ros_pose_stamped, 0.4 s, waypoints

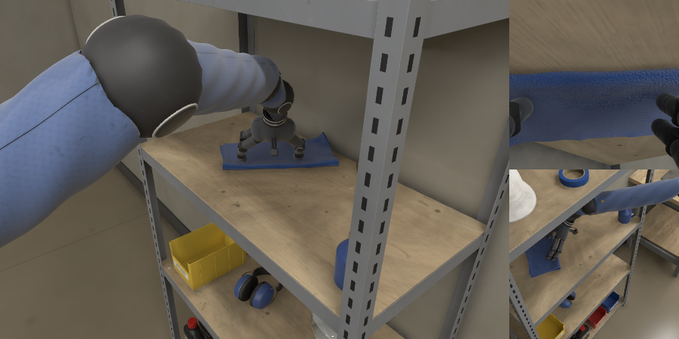R 967 -721 37, 55 11 -83, -10 99 7, 129, tips 0 -77 176, 15 75 178, -15 75 178. Camera -26 -826 557, 86 13 -50, 14 -99 -2
pose: {position: {x: 0.9671, y: -0.7212, z: 0.0370}, orientation: {x: -0.038, y: 0.955, z: 0.047, w: 0.289}}
gripper: {position: 0.1295}
thumb: {thumb_x: 0.0000, thumb_y: -0.0768, thumb_z: 0.1762}
index: {index_x: 0.0152, index_y: 0.0752, index_z: 0.1779}
middle: {middle_x: -0.0152, middle_y: 0.0752, middle_z: 0.1778}

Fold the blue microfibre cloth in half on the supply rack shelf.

pose: {position: {x: 0.9671, y: -0.7217, z: 0.0332}, orientation: {x: -0.038, y: 0.956, z: 0.047, w: 0.287}}
gripper: {position: 0.1298}
middle: {middle_x: -0.0152, middle_y: 0.0754, middle_z: 0.1779}
